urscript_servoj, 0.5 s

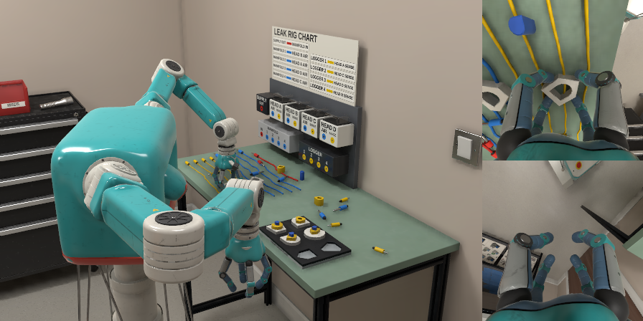R joints 66 81 -66 139 90 -83 62, 311 -290 100, 0 0 -100, 98 18 0, 41, tips 0 -28 123, 28 0 123, 0 27 123, -27 0 123. L joints 39 107 -68 131 -97 56 -77, 267 459 16, 0 0 -100, -43 -90 0, 52, tips 0 33 123, 26 0 123, 0 -32 124, -29 0 123. Torso joints 456. Base. Camera 291 -1265 752, 1 94 -35, 100 -2 -2
servoj([1.1597, 1.4217, -1.1460, 2.4201, 1.5641, -1.4459, 1.0790]) # right
rq_move(172) # right
set_thumb([0.000, -0.028, 0.123]) # right
set_index([0.028, 0.000, 0.123]) # right
set_middle([0.000, 0.027, 0.123]) # right
set_ring([-0.027, 0.000, 0.123]) # right
servoj([0.6723, 1.8711, -1.1871, 2.2855, -1.6868, 0.9723, -1.3387]) # left
rq_move(151) # left
set_thumb([0.000, 0.033, 0.123]) # left
set_index([0.026, 0.000, 0.123]) # left
set_middle([0.000, -0.032, 0.124]) # left
set_ring([-0.029, 0.000, 0.123]) # left
set_torso([0.456])
set_base([0.000, 0.000, 0.0000])

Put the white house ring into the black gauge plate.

servoj([1.1601, 1.4202, -1.1464, 2.4185, 1.5641, -1.4464, 1.0786]) # right
set_index([0.028, 0.000, 0.124]) # right
servoj([0.7566, 1.9088, -1.0956, 2.3088, -1.5500, 1.0938, -1.3843]) # left
rq_move(193) # left
set_thumb([0.000, 0.016, 0.117]) # left
set_index([0.004, 0.000, 0.112]) # left
set_middle([0.000, -0.006, 0.113]) # left
set_ring([-0.003, 0.000, 0.112]) # left
set_base([0.000, 0.000, -0.0002])
